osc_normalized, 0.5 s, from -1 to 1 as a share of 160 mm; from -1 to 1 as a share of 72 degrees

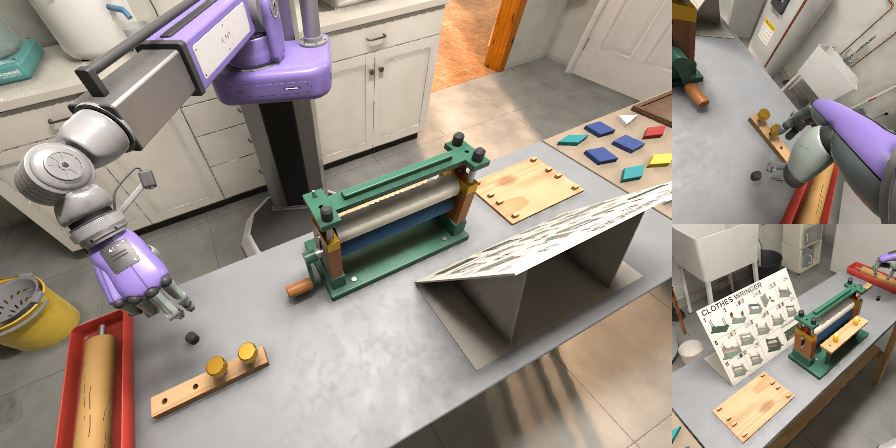R 757 -45 157, 0 0 -100, 76 65 0, 42, tips 15 19 122, 24 76 123, 6 76 123, -9 31 78, -18 32 70. Base. Camera 991 240 586, -65 -4 -76, 2 100 -7

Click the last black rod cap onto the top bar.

[0.059, -0.170, -0.348, 0.001, 0.000, -0.023, 0.09, 0.000, 0.000, 0.000, 0.000, 0.000, 0.000, 0.000, 0.000, 0.000, 0.000, 0.000, 0.000, 0.000, 0.000, 0.000, 0.000, 0.000, 0.000]
